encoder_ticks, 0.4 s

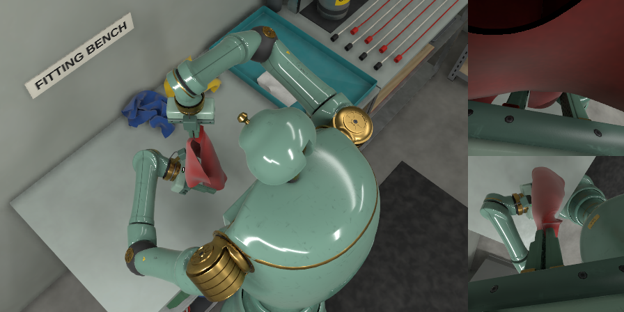R joints 109 8 -68 100 164 -143 -156, 379 12 1264, 0 0 -100, -76 -65 1, 3. L joints 47 15 -57 81 148 -120 -48, 348 -12 975, -75 -51 -42, -57 82 0, 39. Torso joints 405. Base. Camera -143 450 2330, 33 -37 -87, -74 -67 1
3284,2135,1273,3188,3914,421,274,3,2584,2223,1397,2968,3727,683,1504,39,405,0,0,2048

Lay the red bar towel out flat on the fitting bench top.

3284,2134,1273,3187,3914,421,273,5,2591,2232,1398,2961,3745,673,1502,33,405,0,0,2048
